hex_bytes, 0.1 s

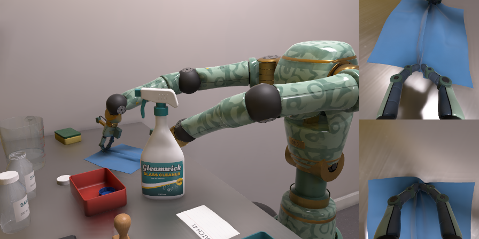R -251 393 992, -33 93 19, 51 0 86, 0, tips 0 -5 97, 0 4 97. L -100 395 894, -68 67 31, 41 0 91, 0, tips 0 7 98, 0 -4 97. Camera 405, 0 28 96, 100 1 0

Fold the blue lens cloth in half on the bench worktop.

80F7FD7CE8157BA7D8FF58008008008008008008287FF7DF800800800FFF800800800800800800
